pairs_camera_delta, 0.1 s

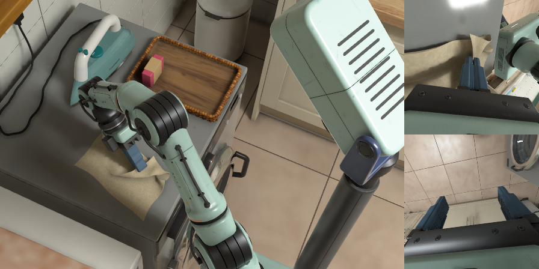R 452 18 1293, -5 52 85, -91 -38 17, 94. L -160 79 1489, 44 80 41, 57 11 -81, 2. Camera 1354, 5 -52 -85

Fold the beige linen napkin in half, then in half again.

L: position x=-1 y=+0 z=+2 grip=+2
